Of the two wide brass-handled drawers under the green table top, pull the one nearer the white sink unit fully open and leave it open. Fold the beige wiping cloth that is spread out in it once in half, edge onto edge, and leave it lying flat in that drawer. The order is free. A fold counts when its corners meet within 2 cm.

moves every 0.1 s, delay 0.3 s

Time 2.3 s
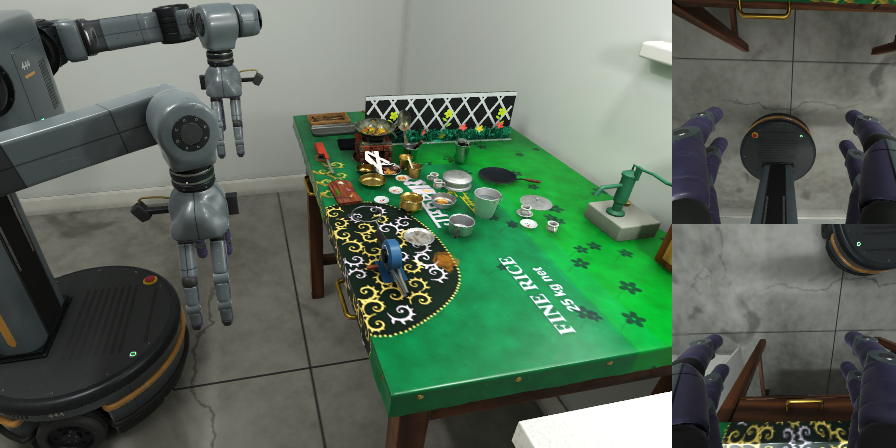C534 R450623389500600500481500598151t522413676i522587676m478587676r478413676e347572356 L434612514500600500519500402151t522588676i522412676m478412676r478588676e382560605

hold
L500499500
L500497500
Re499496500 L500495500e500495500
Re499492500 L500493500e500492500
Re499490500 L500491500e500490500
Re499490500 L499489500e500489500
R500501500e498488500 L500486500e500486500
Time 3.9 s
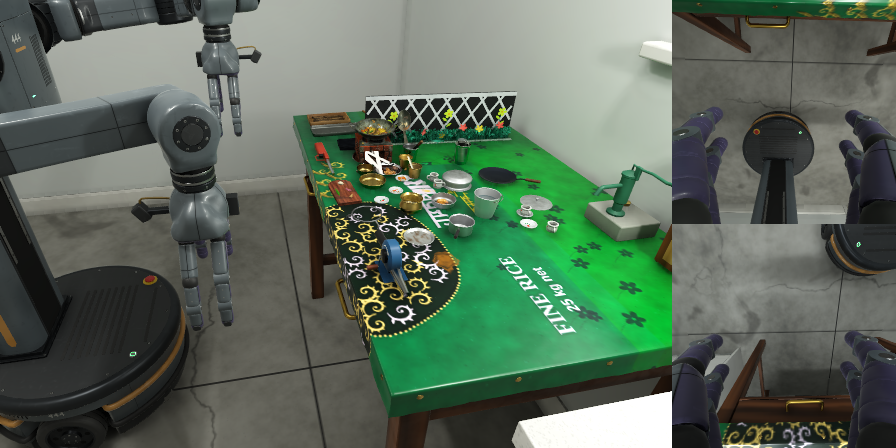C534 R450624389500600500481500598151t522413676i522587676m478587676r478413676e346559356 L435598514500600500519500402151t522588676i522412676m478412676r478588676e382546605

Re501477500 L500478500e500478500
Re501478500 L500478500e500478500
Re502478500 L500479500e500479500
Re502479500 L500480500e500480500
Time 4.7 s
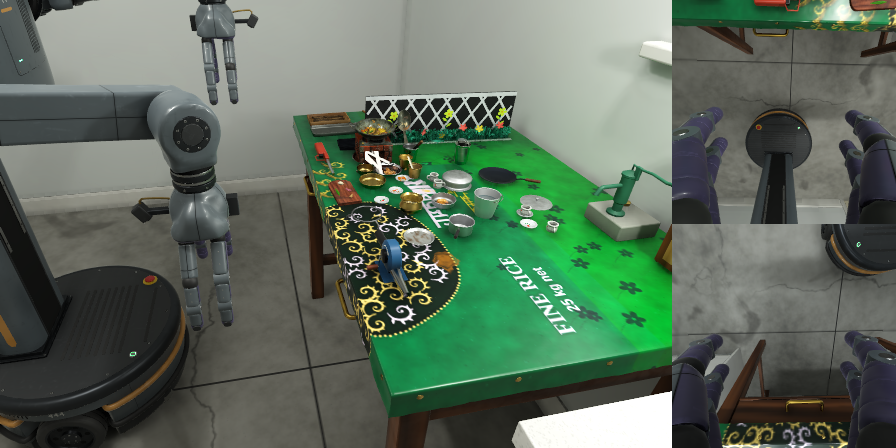C534 R450624389500600500481500598151t522413676i522587676m478587676r478413676e348539356 L435580514500600500519500402151t522588676i522412676m478412676r478588676e382527605

Re503484501 L500487501e500487500
R500499500e502489500 L500489501e500489500
Re501491500 L500491500e500491500
L500493500e500494500
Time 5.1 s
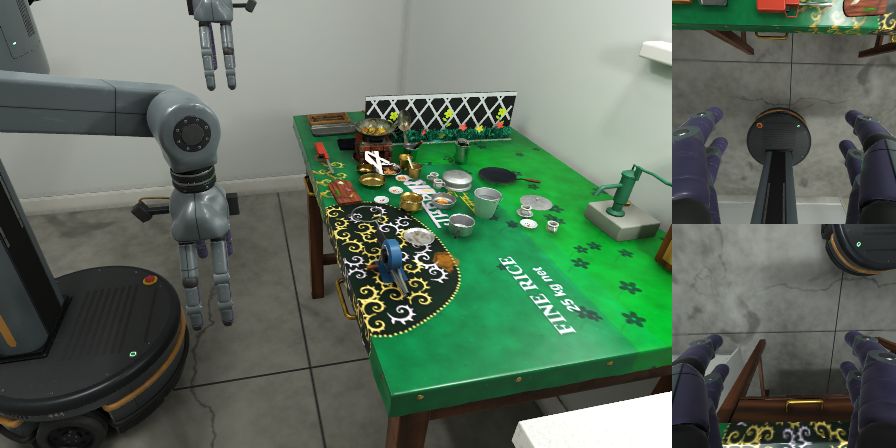C534 R450624389500600500481500598151t522413676i522587676m478587676r478413676e350530357 L434571514500600500519500402151t522588676i522412676m478412676r478588676e382519605

L500495500e500496500
hold
hold
R502501502503503498500t500503500i500497500m500497500r500503500
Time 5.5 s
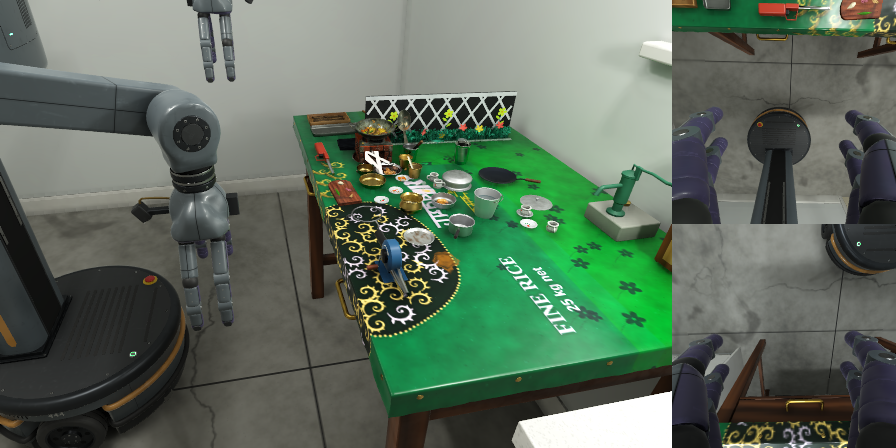C534 R450624389500600500481500598151t522413676i522587676m478587676r478413676e351526357 L435567514500600500519500402151t522588676i522412676m478412676r478588676e382515605

R505503503506507496500t500512500i500489500m500489500r500511500
R507505504508510495500i500488500m500488500r500512500
R508507505509512494500t500509500i500489500m500489500r500511500e488514499
R509508506510512493500t500506500i500489500m500489500r500511500
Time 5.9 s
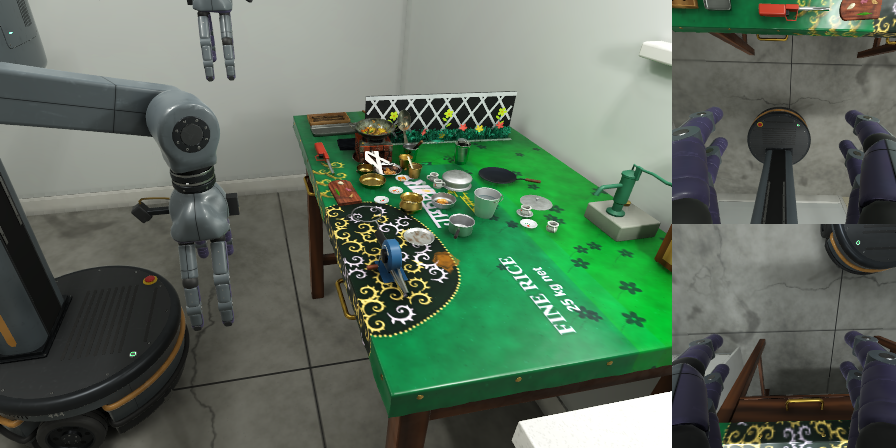C534 R450624390501600502483499598151t522413676i522586676m478586676r478414676e351526357 L435567514500600500519500402151t522588676i522412676m478412676r478588676e382515605

R509508507511512492500t500505500i500489500m500489500r500511500
R508508506511513492500t500505500i500489500m500489500r500511500
R509508506511513493500t500507500i500489500m500489500r500511500
R509508506510512493500t500508500i500489500m500489500r500511500
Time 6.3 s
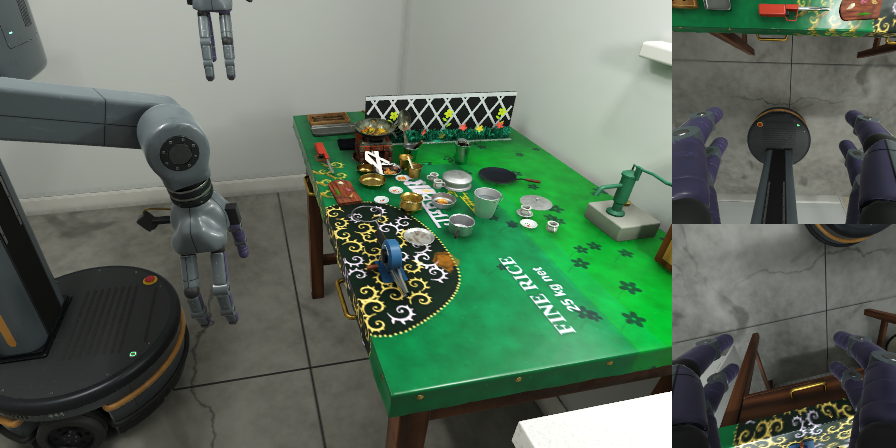C534 R454627392511598514499486599125t522427676i522571676m478571676r478429676e346530356 L435567514500600500519500402151t522588676i522412676m478412676r478588676e382515605

R509509506510512492500t500509500i500489500m500489500r500511500
R508509506511513492500t500509500i500489500m500489500r500511500e486513501
R508508506511513493500t500509500i500489500m500489500r500511500
R508508506510513493500t500509500i500488500m500488500r500512500
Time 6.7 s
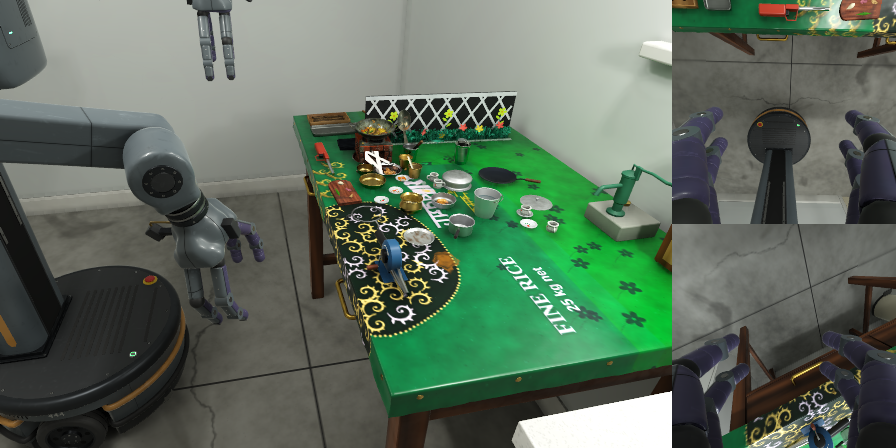C534 R459630395525593525515470594102t522436676i522557676m478557676r478443676e341536356 L435567514500600500519500402151t522588676i522412676m478412676r478588676e382515605

R509509507510512492500t500509500i500488500m500488500r500512500
R509509507510512492500t500511500i500489500m500489500r500511500
R508509507510513493500t500512500i500494500m500494500r500506500
R508509507511513493500t500512500i500496500m500496500r500504500
